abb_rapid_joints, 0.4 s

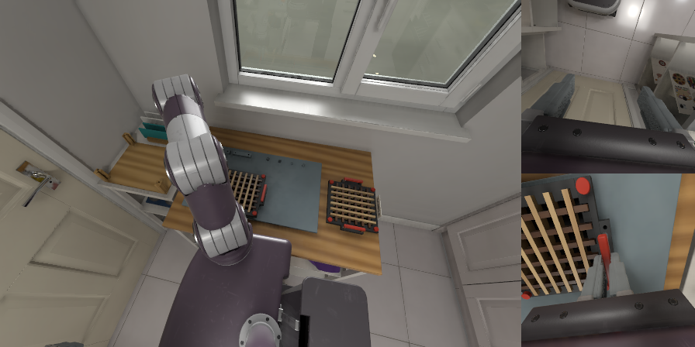R joints 58 29 42 95 -1 13 32, 237 -477 87, 0 0 -100, 100 1 0, 11. L joints -6 10 37 105 0 28 6, 383 157 204, 0 0 -100, 0 100 0, 94. Torso joints 787. Base. Head -80 58. Camera -46 -69 848, 9 -52 -85, -98 -18 0
T_ROB_R: MoveAbsJ [58.3,29.3,42.0,95.2,-1.0,13.3,32.1], vmax, fine, tool0;
T_ROB_R: g_MoveTo 11.0;
T_ROB_L: MoveAbsJ [-5.5,9.7,36.9,105.3,-0.1,28.2,5.6], vmax, fine, tool0;
T_ROB_L: g_MoveTo 94.0;
Set_torso [786.7];
Set_base [0.0,0.0,0.0];
Set_head [-79.9,57.9];

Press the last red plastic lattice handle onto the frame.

T_ROB_R: MoveAbsJ [58.1,29.4,42.6,95.6,-0.8,12.4,34.0], vmax, fine, tool0;
T_ROB_R: g_MoveTo 0.0;
T_ROB_L: MoveAbsJ [-5.5,9.7,37.0,105.3,0.0,28.1,5.4], vmax, fine, tool0;
